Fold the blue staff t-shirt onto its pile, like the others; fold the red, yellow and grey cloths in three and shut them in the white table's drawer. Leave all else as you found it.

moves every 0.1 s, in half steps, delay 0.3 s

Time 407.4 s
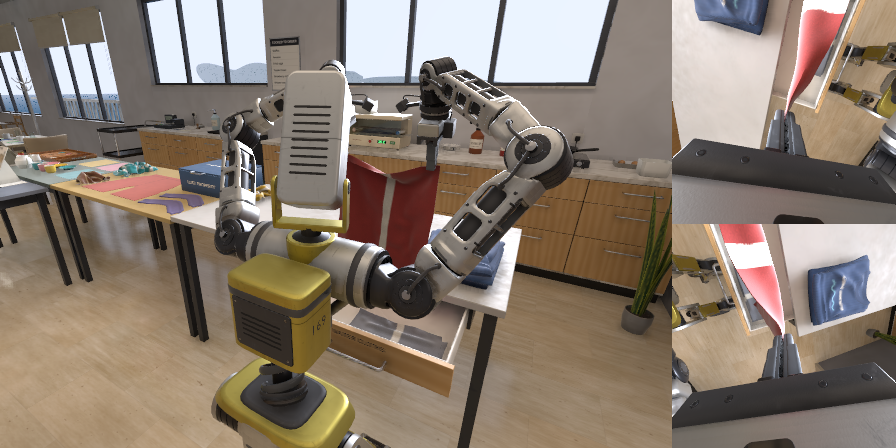C522 R559549454511596525548473583002e580529382 L506549485515596522452527417002e436531486

R516514472495500502500 L516516474494502504500
R513514475495500502500 L512516477494502504500
R512516479493500502500 L509516480494500504500
R509518480493500502500 L507516481495500502500
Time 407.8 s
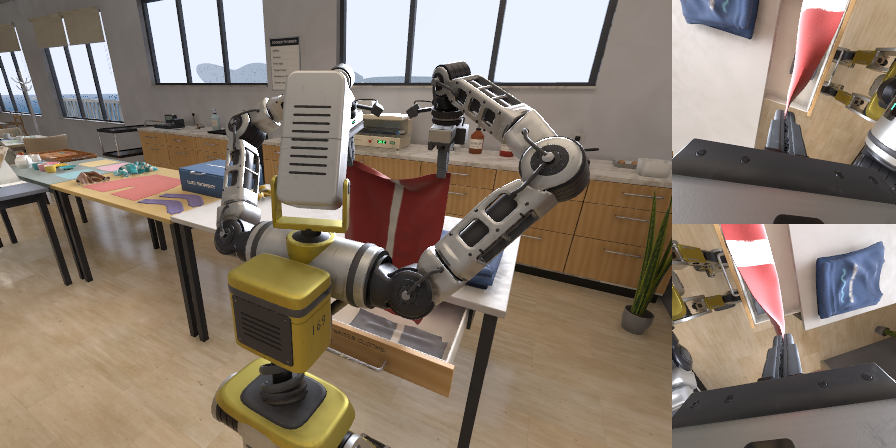C522 R564552447509597521549478584002e584532377 L510552478513597518452523415002e440530484

R505518480495500502500 L504518482495500502500
R501518485495502502500 L501518485494500504500
R500518487492502504500 L500518489494502504500e500500500
R497520490492500504500 L497520490495502502500
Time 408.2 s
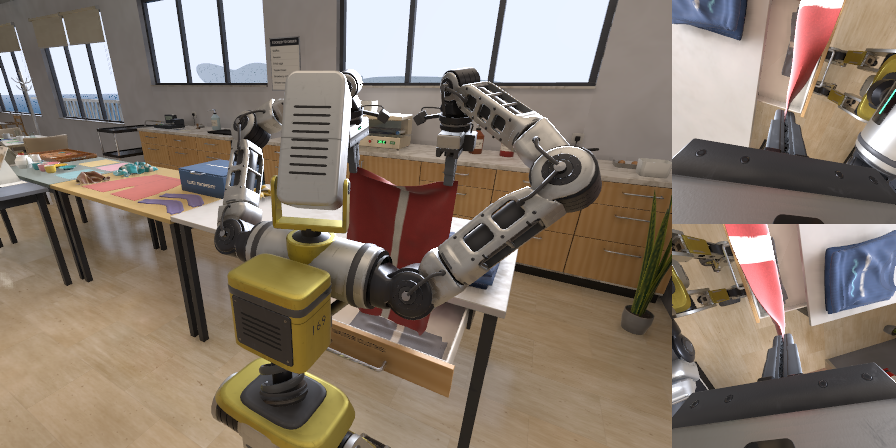C522 R566556442507598516549482585002e587535374 L512556473511598514451518415002e443530484

R494520492495500502500 L495520490495500502500
R494522492495500502500 L494522492495500502500
R494524492494500504500 L496524492492500504500
R496526492494500504500 L496526492492500504500
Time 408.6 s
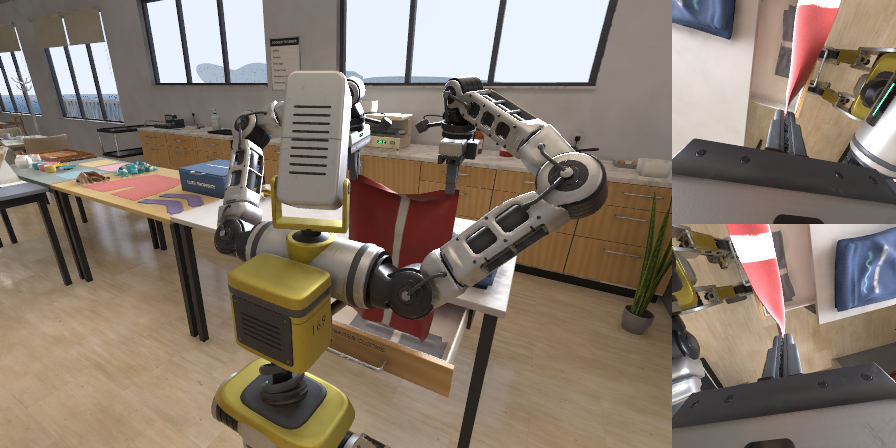C522 R566560439505599512550487586002e588537373 L512560471508599510450513415002e443530485

R496528492495500502500e505506493 L496528494495500502500
R496526494495500502500 L496526494495500502500
R498522495495500502500 L496524494495500502500
R499520497497500503500 L499518497497500503500
